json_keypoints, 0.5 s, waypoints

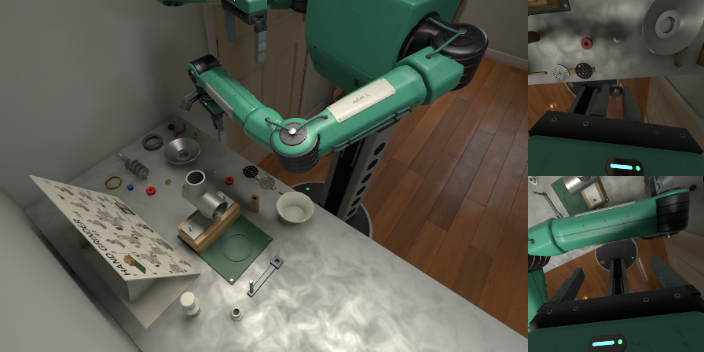R 419 -71 511, 0 0 -100, 0 -100 0, 110. L 455 -196 194, -9 0 -100, 0 -100 0, 21. Base. Camera 787 509 864, -38 -51 -77, -81 58 2
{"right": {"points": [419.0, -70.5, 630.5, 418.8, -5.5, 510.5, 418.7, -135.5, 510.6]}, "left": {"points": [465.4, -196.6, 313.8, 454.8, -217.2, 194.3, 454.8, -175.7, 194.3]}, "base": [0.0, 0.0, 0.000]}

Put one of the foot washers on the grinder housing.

{"right": {"points": [418.8, -71.6, 630.5, 418.5, -6.7, 510.5, 418.5, -136.7, 510.6]}, "left": {"points": [465.2, -197.4, 313.7, 454.7, -207.3, 194.2, 454.7, -187.3, 194.2]}, "base": [0.0, 0.5, 0.054]}
